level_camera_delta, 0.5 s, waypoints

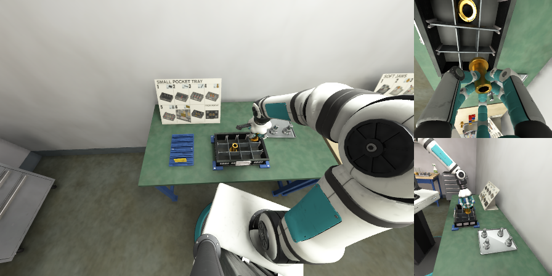R 274 620 430, 22 95 21, 69 -31 66, 27, tips 0 -23 146, 19 -7 146, 12 17 146, -13 17 146, -20 -7 146. Base. Camera 799, 0 85 53, 100 0 0

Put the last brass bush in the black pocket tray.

R459520474499502501485t500517491i479508486m484483487r516483487l523506486
